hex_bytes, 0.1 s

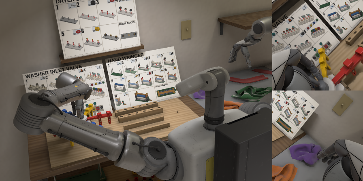R 485 575 1474, 0 100 0, -46 0 89, 104, tips 9 -10 133, 25 112 135, 7 113 135, -11 113 131. L -315 684 1252, -1 100 -1, 11 0 -99, 21, tips 16 -32 133, 24 -70 135, 6 -69 135, -11 -65 131. Base. Camera 826, -3 42 91, 100 8 0

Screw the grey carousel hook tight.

8008008008008008000008008008008008008008008008008008008008057F57F27F87F2A3BEFF800800800800800800800800800800800800800800800
